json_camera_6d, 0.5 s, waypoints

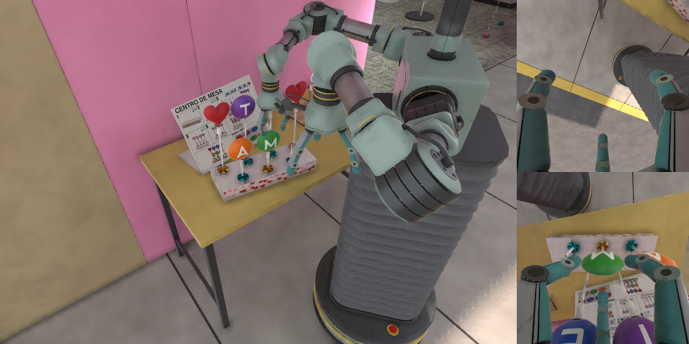R 43 -165 1257, 2 76 65, -99 -5 9, 73, tips 0 -44 147, 38 22 147, -38 22 147. L 144 -34 792, 4 75 66, 1 -66 75, 142, tips 0 82 146, 71 -41 147, -71 -41 147. Base. Camera 988, -4 -75 -66
{"right": {"position": [0.043, -0.165, 1.257], "rotation": [-0.104, 0.647, -0.755, -0.994, -0.053, 0.092], "gripper": 0.073, "thumb": [0.000, -0.044, 0.147], "index": [0.038, 0.022, 0.147], "middle": [-0.038, 0.022, 0.147]}, "left": {"position": [0.144, -0.034, 0.792], "rotation": [-0.999, 0.019, 0.035, 0.014, -0.661, 0.751], "gripper": 0.142, "thumb": [0.000, 0.082, 0.146], "index": [0.071, -0.041, 0.147], "middle": [-0.071, -0.041, 0.147]}, "base": [0.000, 0.000, 0.000]}

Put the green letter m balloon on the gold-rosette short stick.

{"right": {"position": [0.041, -0.149, 1.279], "rotation": [-0.111, 0.677, -0.728, -0.994, -0.065, 0.091], "gripper": 0.080, "thumb": [0.000, -0.048, 0.147], "index": [0.041, 0.024, 0.147], "middle": [-0.041, 0.024, 0.147]}, "left": {"position": [0.144, -0.034, 0.792], "rotation": [-0.999, 0.018, 0.034, 0.014, -0.660, 0.751], "gripper": 0.142, "thumb": [0.000, 0.082, 0.147], "index": [0.071, -0.041, 0.147], "middle": [-0.071, -0.041, 0.147]}, "base": [0.000, 0.000, 0.000]}
